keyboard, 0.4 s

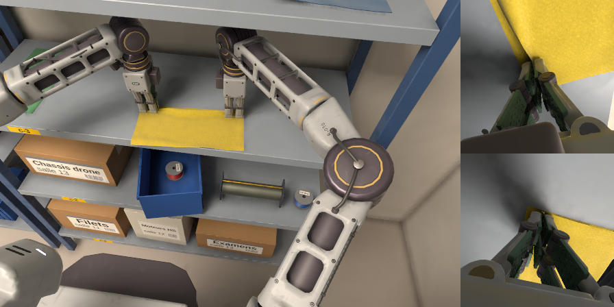R 27 633 653, 1 100 3, -5 3 -100, 3. L -217 633 667, 1 100 3, -7 3 -100, 3. Camera 1032, 2 78 62, 100 -3 0

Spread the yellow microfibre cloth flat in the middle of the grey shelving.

R> r10 s6 z2 L> r10 s8 z2
